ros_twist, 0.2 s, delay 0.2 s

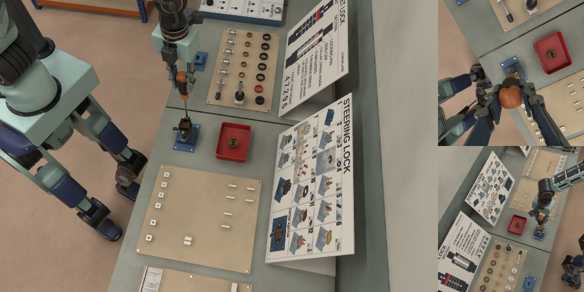R 376 227 1047, 0 0 -100, 99 14 0, 31. Base. Camera 762 -244 1768, -24 42 -87, 87 50 0

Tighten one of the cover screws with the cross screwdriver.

twist: {linear: {x: -0.003, y: 0.002, z: 0.000}, angular: {x: 0.00, y: 0.00, z: 1.47}}
gripper: {position: 0.022}
cmd_vel: {linear: {x: 0.000, y: 0.000}, angular: {z: 0.00}}
